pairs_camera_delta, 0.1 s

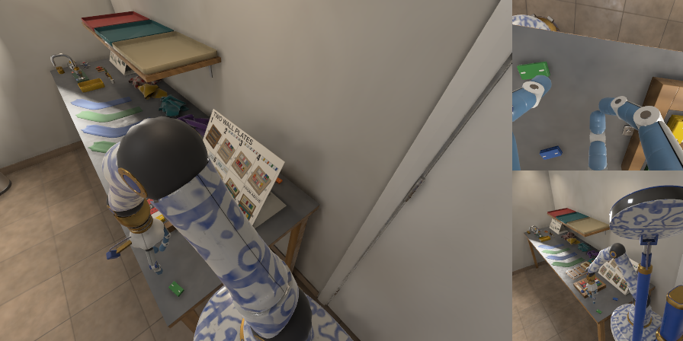R -299 244 694, -1 70 71, -31 -68 67, 40, tips 0 -64 146, 9 5 147, -8 5 147. Base. Head -39 45. Camera 743, 0 -71 -70

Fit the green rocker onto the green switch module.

position x=+7 y=+17 z=-7 rotation rx=+0.0 ry=-6.3 rz=-6.4 grip=+1 thumb thumb_x=+0 thumb_y=+0 thumb_z=+0 index index_x=+0 index_y=+0 index_z=+0 middle middle_x=+0 middle_y=+0 middle_z=+0 | base forward=+0 left=+0 turn_left=+0.0
